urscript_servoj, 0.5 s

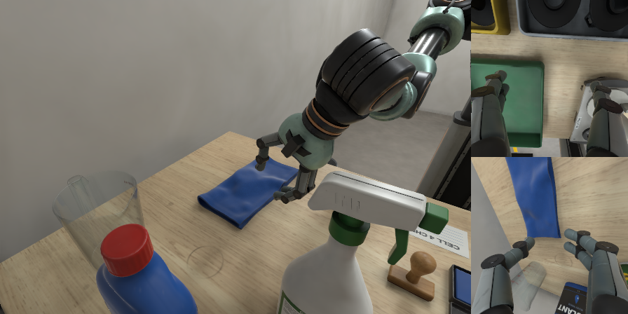R joints 60 6 52 -27 -111 -95, 654 -404 122, -6 -47 -88, 17 86 -47, 46, tips 0 -32 146, 12 31 146, -12 31 146. L joints 57 0 59 0 -115 90, 656 238 89, 0 0 -100, 0 -100 0, 126, tips 0 75 145, 12 -74 147, -12 -74 147. Torso joints 721. Camera 981 -242 395, -67 -51 -53, -60 80 -1
servoj([1.0527, 0.1049, 0.9101, -0.4749, -1.9424, -1.6546]) # right
rq_move(162) # right
set_thumb([0.000, -0.032, 0.146]) # right
set_index([0.012, 0.031, 0.146]) # right
set_middle([-0.012, 0.031, 0.146]) # right
servoj([0.9886, -0.0001, 1.0231, -0.0008, -2.0100, 1.5714]) # left
rq_move(0) # left
set_thumb([0.000, 0.075, 0.145]) # left
set_index([0.012, -0.074, 0.147]) # left
set_middle([-0.012, -0.074, 0.147]) # left
set_torso([0.721])

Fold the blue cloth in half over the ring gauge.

halt
